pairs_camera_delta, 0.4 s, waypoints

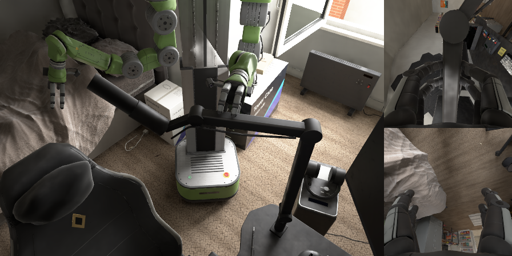R -602 -141 1239, -32 76 56, 41 65 -65, 126, tips 18 -74 147, 18 74 147, -18 74 147, -18 -74 147. L 92 -31 743, -29 70 -66, -1 68 73, 27, tips 19 28 147, 18 -15 144, -18 -15 144, -18 28 147. Camera 1879, -4 -69 -72

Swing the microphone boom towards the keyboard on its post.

R: position x=-1 y=+1 z=+0 middle middle_x=+0 middle_y=+0 middle_z=+0 | L: position x=-4 y=+9 z=-10 rotation rx=-0.5 ry=-2.3 rz=-2.5 grip=-15 thumb thumb_x=+0 thumb_y=-30 thumb_z=-11 index index_x=+0 index_y=+26 index_z=-13 middle middle_x=+0 middle_y=+27 middle_z=-14 ring ring_x=+0 ring_y=-41 ring_z=-19
